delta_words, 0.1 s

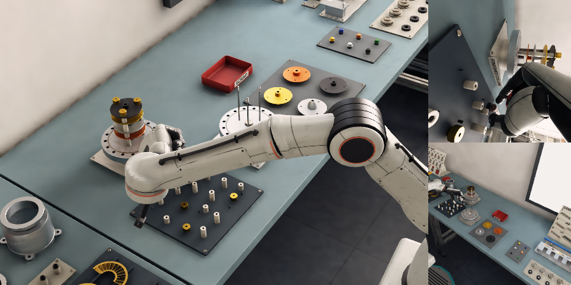R -120 1050 1135, 60 61 51, -64 0 77, 13, tips 21 42 176, 22 91 178, 9 62 106, -14 57 94, -30 56 85. Base. Camera 1079, -3 66 75, 100 5 0

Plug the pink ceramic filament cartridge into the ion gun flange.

R right 1 down 4 tipaway 0 open 1t500500500i499500500m500500500l500500499 B500500500
